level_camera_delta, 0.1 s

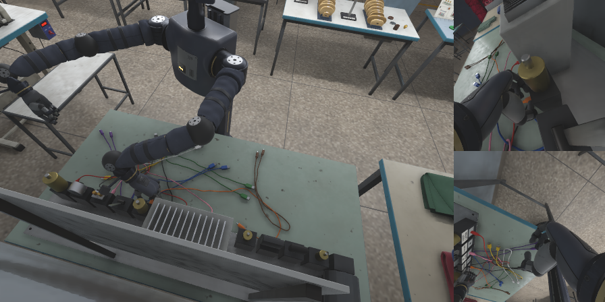R -681 709 621, 84 34 -41, -31 94 15, 10, tips 18 29 107, 18 65 108, 6 43 74, -10 41 66, -22 40 59. L -253 822 309, -4 97 -22, -98 0 17, 11, tips 18 -28 107, 17 -65 108, 6 -44 74, -10 -40 66, -21 -39 59. Base. Camera 862, 4 82 57, 100 -5 0

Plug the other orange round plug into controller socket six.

R500500500500500500501t500500499i500501500m500500500r500500500l500500500 L501486505500500500501t500500500i500500500m500500500r500500500l500500500 B500500500
